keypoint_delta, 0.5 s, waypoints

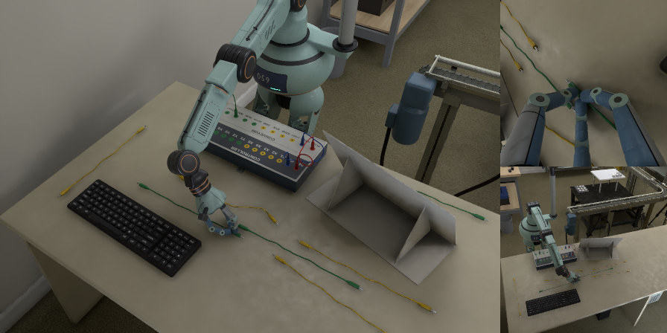R -65 1136 850, 50 81 -31, -68 59 43, 6, tips 0 -19 147, 7 -1 141, -7 -1 141. Base. Camera 1147, 0 71 70, 100 0 0

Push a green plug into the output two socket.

R515446546480519511471517518t500503500i484497490m516497490 B500500500
